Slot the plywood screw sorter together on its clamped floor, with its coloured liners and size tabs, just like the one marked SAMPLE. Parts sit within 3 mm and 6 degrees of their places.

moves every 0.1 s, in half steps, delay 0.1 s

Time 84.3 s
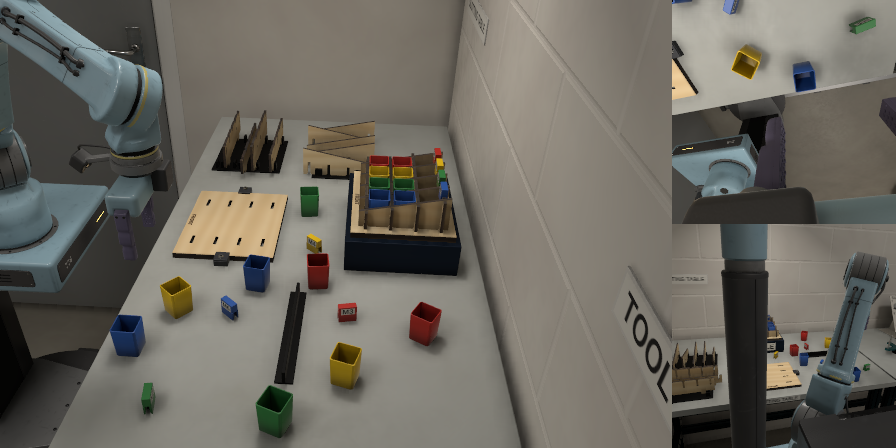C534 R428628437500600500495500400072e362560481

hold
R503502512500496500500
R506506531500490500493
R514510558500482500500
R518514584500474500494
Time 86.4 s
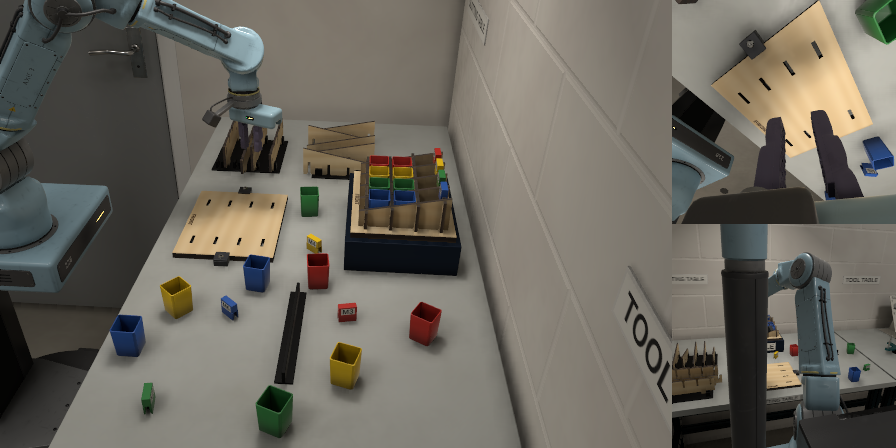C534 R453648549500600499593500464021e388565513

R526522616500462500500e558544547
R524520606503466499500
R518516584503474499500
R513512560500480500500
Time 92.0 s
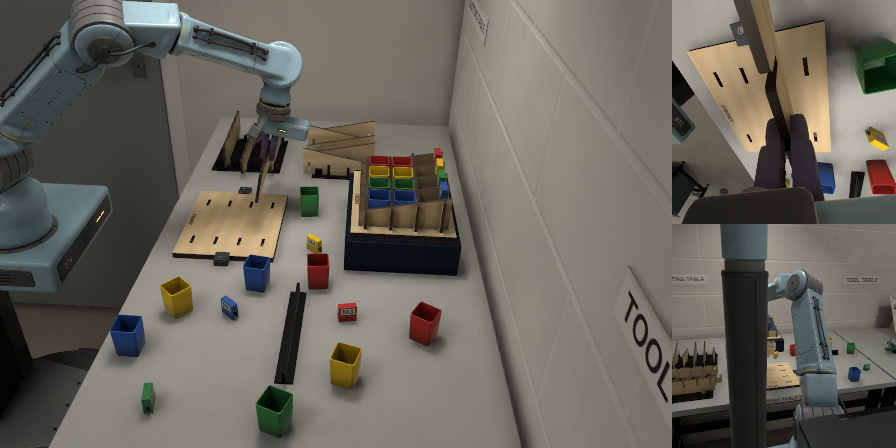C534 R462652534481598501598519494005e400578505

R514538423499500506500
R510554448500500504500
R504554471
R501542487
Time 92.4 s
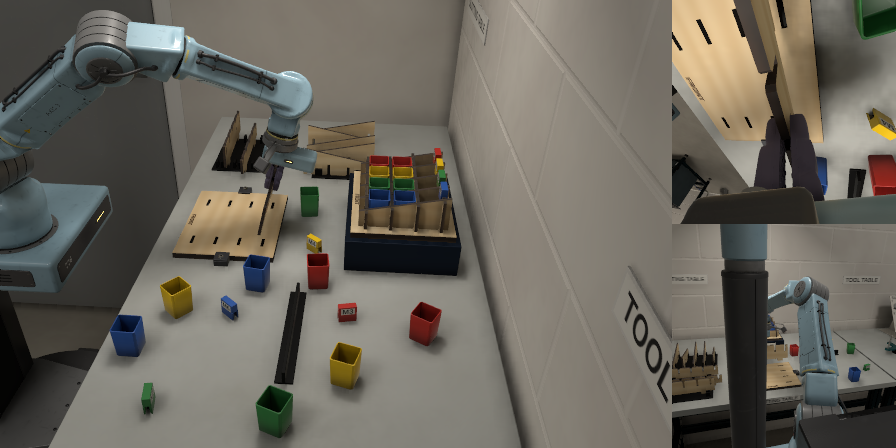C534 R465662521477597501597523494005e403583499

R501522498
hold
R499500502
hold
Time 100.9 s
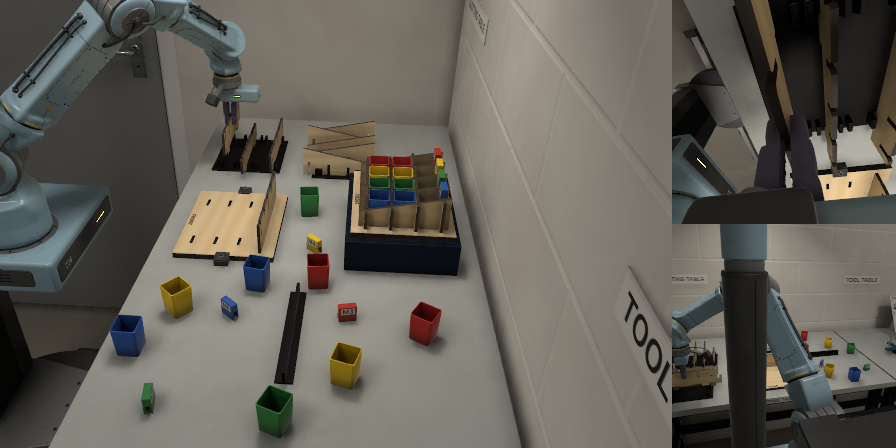C534 R432659606500600500600500497005e395573541

R523486407499502506500
R525498387501500509500
R529502377501500509500e500494419
R531504374501502509500
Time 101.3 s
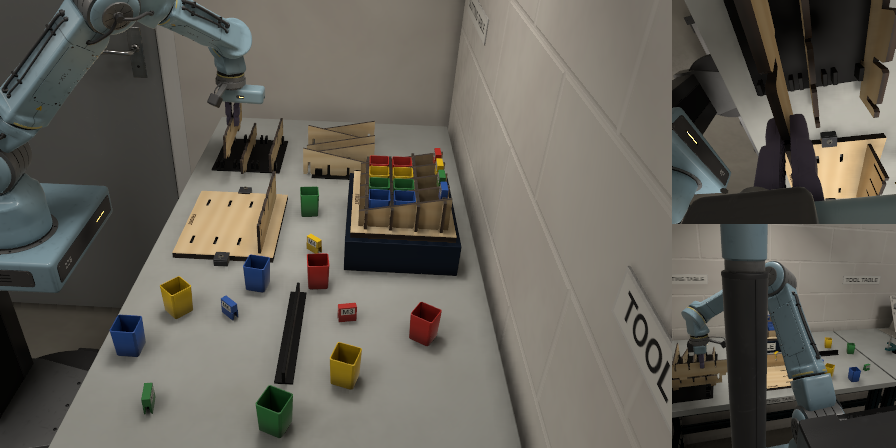C534 R438656584494600500600506496005e394570526

R529504373500502511500
R529504373500502511500
R529504371501502509500
R529504373501500509500
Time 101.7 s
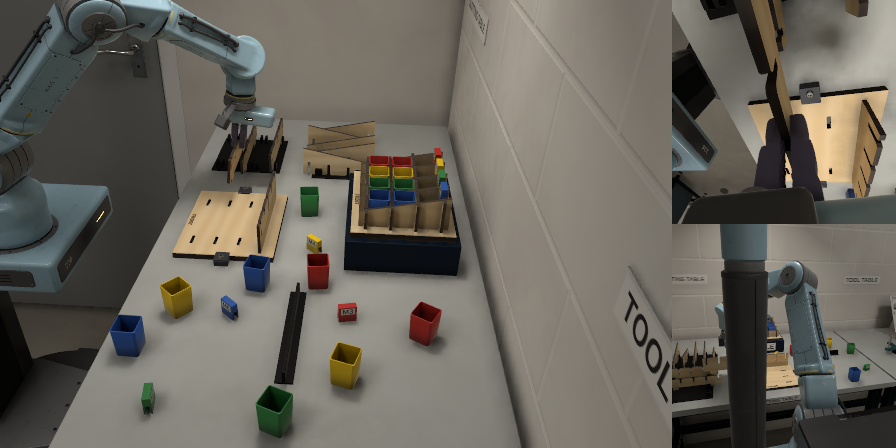C534 R444657557487599501599513495005e393570510

R529506377501500509500
R529510382501502509500
R522522403499502508500
R515536430499500506500e517528461
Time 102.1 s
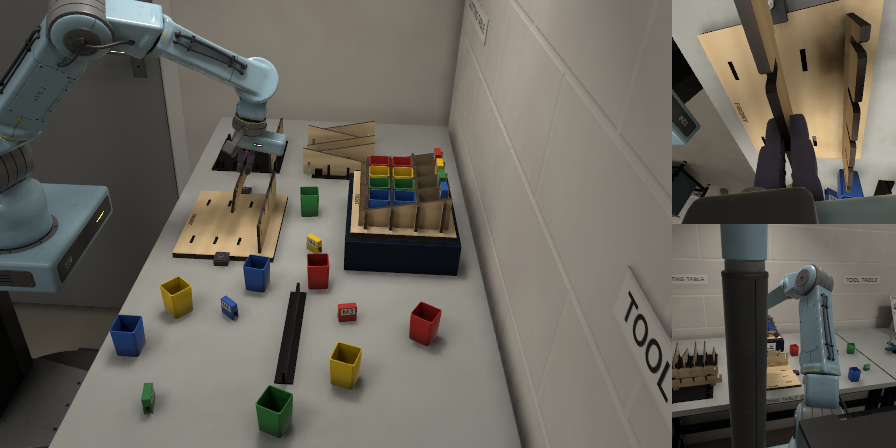C534 R450659530480598501598520494005e394574499

R509540458e517528470
R504540480
R502526496
hold
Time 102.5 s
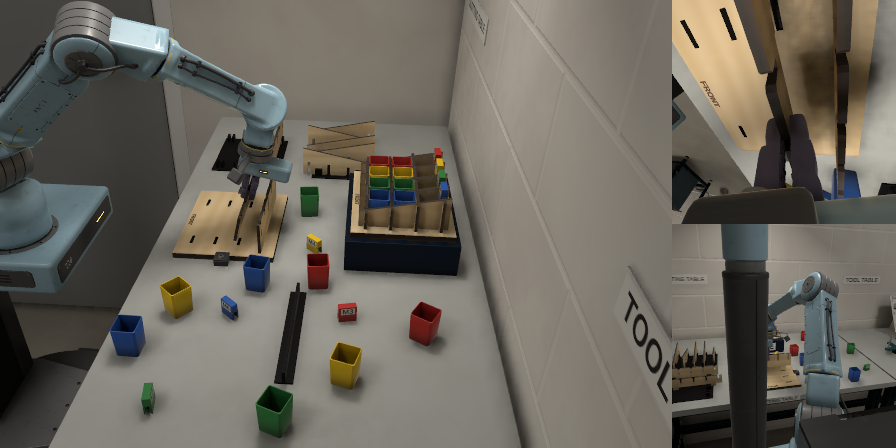C534 R452667522478597501597522494005e397579495

hold
R500504500
R500510500
R500512500
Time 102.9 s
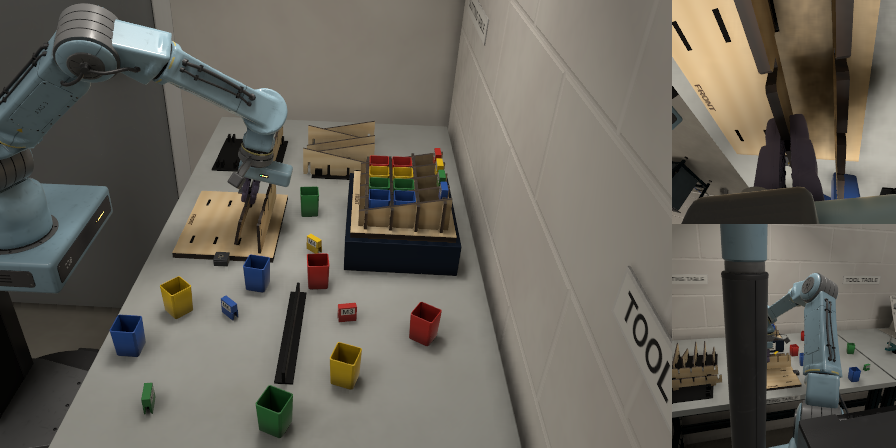C534 R452668522478598501597522494005e398579495

R500512500
R503508499
R507506499
R509506499
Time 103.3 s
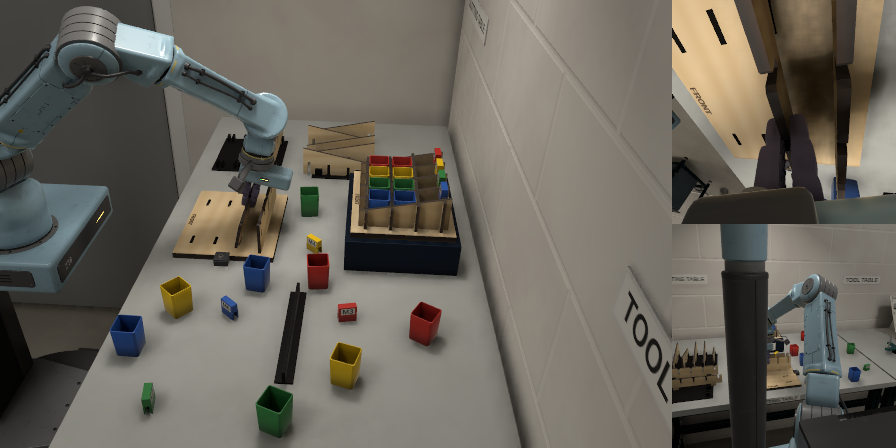C534 R453670522478597501597522494005e399580495

R509504499
R504504500499500493500
R500506500499500487500
R496508500499500478500
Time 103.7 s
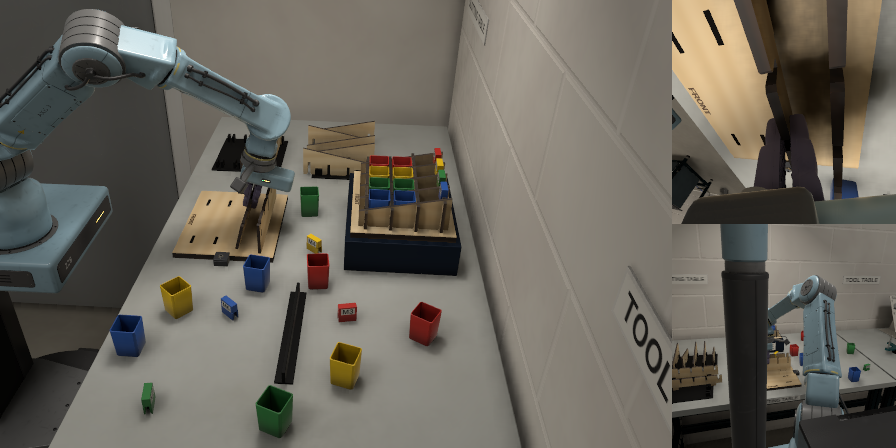C534 R453670522479598501598521494005e398579495

R493510501498500475500
R491512501499500478500
R491512501500500480500
R494508499499500487500
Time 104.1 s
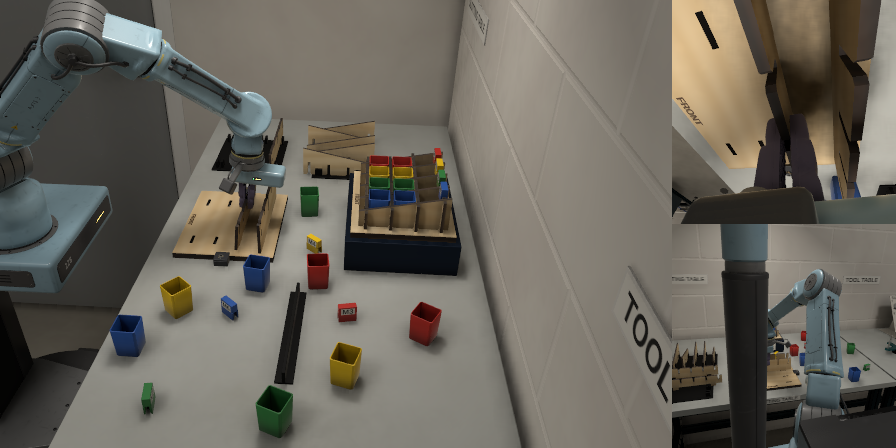C534 R451671522495600500600505494005e392574494

R496508500499500493500
hold
hold
hold
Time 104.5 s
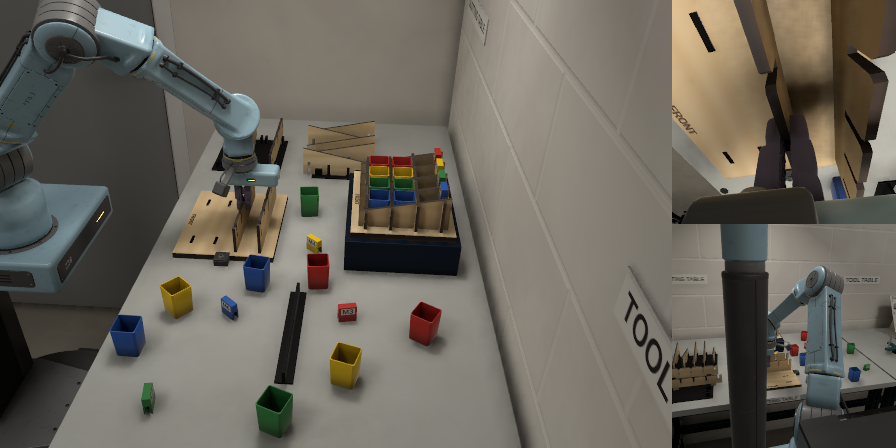C534 R450672522501600500600499494005e391573495

R500500500500500500500
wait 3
R500500500500500500510
R500500500500500500509
hold
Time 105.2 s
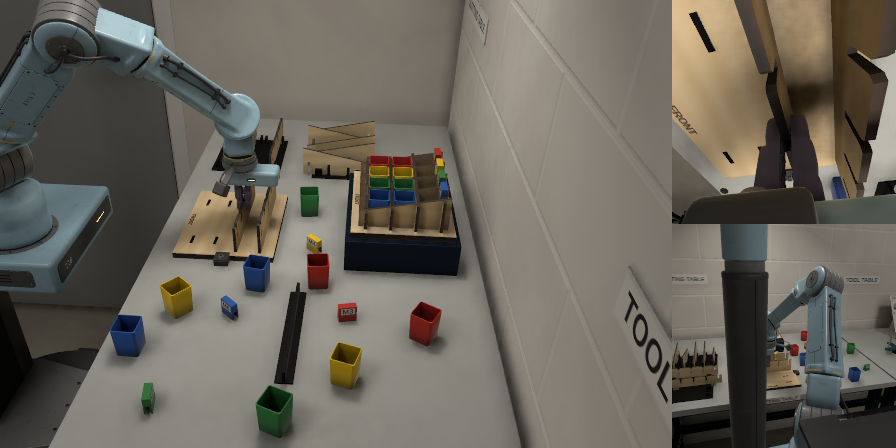C534 R450672522501600500600499494014e391572495

hold
R500494500
R496480500
R495462502
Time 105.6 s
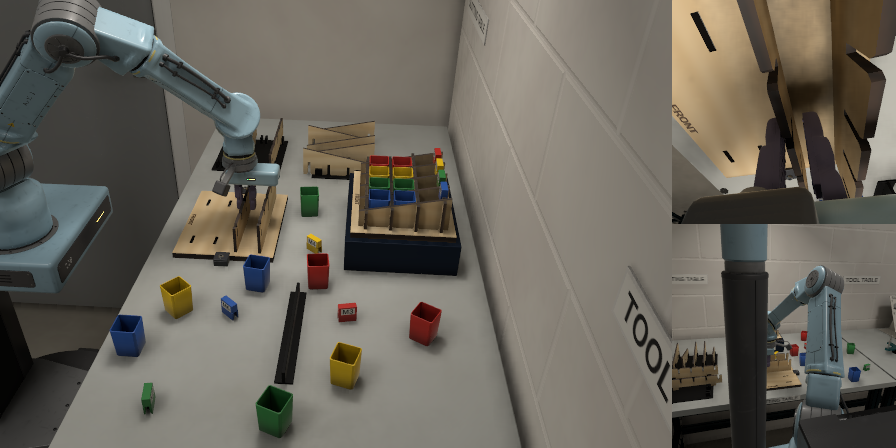C534 R450670522501600500600499494015e390571495

R501444509
R508438523
R513452540
R520472561
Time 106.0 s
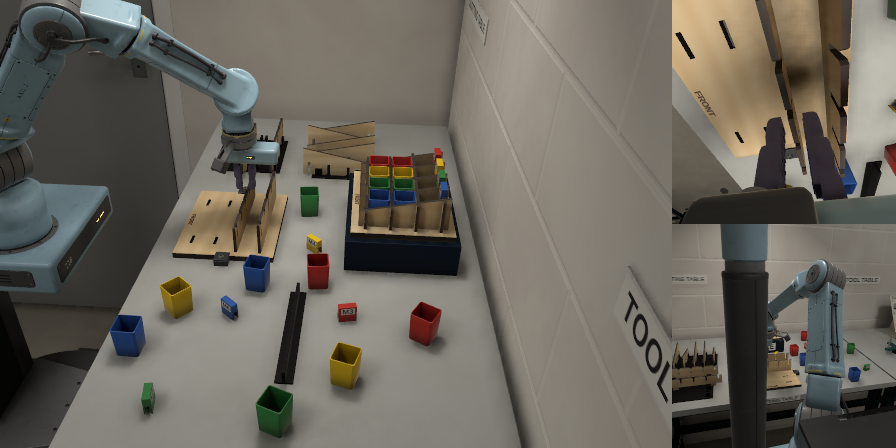C534 R451659527501600500600499494015e386567499

R529494584
R535506605
R537512612
R537512616
